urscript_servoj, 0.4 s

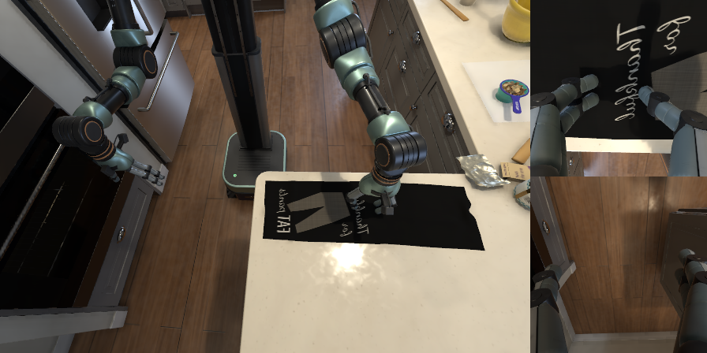R joints 24 0 81 0 -105 -90, 544 -238 963, 0 0 -100, 0 100 0, 126, tips 0 -75 146, 12 74 147, -12 74 147. L joints 38 23 49 20 -83 74, 605 455 942, 10 0 -99, -2 -100 0, 45, tips 0 32 146, 12 -31 147, -12 -31 147. Torso joints 875. Camera 859 242 1586, -47 -11 -88, -6 99 -9
servoj([0.4225, 0.0008, 1.4170, -0.0003, -1.8381, -1.5706]) # right
rq_move(0) # right
set_thumb([0.000, -0.075, 0.146]) # right
set_index([0.012, 0.074, 0.147]) # right
set_middle([-0.012, 0.074, 0.147]) # right
servoj([0.6617, 0.4047, 0.8520, 0.3438, -1.4523, 1.2876]) # left
rq_move(164) # left
set_thumb([0.000, 0.032, 0.146]) # left
set_index([0.012, -0.031, 0.147]) # left
set_middle([-0.012, -0.031, 0.147]) # left
set_torso([0.875])

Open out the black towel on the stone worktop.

servoj([0.4233, 0.0009, 1.4154, -0.0001, -1.8378, -1.5706]) # right
servoj([0.6665, 0.3991, 0.8344, 0.3385, -1.4371, 1.2864]) # left
